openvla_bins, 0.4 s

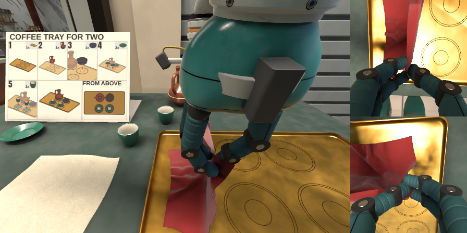R 50 4 308, 0 87 50, 2 -50 87, 0, tips 0 -5 143, 12 1 143, -12 7 146. L 49 52 178, 0 75 66, 100 1 -2, 0, tips 0 6 147, 12 -6 148, -12 -4 148. Base. Head 0 30. Camera 261, 0 -87 -50

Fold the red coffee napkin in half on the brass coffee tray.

129 129 128 128 128 128 0 128 128 128 128 128 128 128 128 128 129 129 128 129 128 128 0 128 128 128 128 128 128 128 128 128 128 128 128 128 128
